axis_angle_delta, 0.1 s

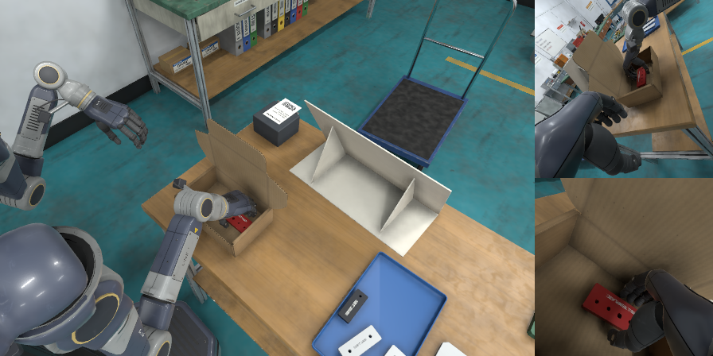R 454 -64 868, 2 1 -100, 100 3 2, 52, tips 15 13 125, 21 81 125, 4 80 125, -12 81 122, -28 83 109. L 359 255 1016, 14 -12 -98, -43 89 -17, 60, tips 15 -9 125, 21 -84 125, 4 -84 126, -12 -85 122, -27 -87 109. Base. Camera 150 -492 1708, 44 43 -79, 69 -72 0

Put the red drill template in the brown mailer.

right position: -0.1 0.0 1.2; rotation: -0.14 -0.98 -0.17 0.1; gripper: 5.2; thumb: 0.1 0.0 0.0; index: 0.0 -0.1 0.0; middle: 0.0 0.0 0.0; ring: 0.0 0.0 0.0; little: 0.0 0.0 0.0
left position: 0.0 0.0 0.0; gripper: 6.0; thumb: 0.0 0.0 0.0; index: 0.0 0.0 0.0; middle: 0.0 0.0 0.0; ring: 0.0 0.0 0.0; little: 0.0 0.0 0.0
base: 0.0 0.0 0.0
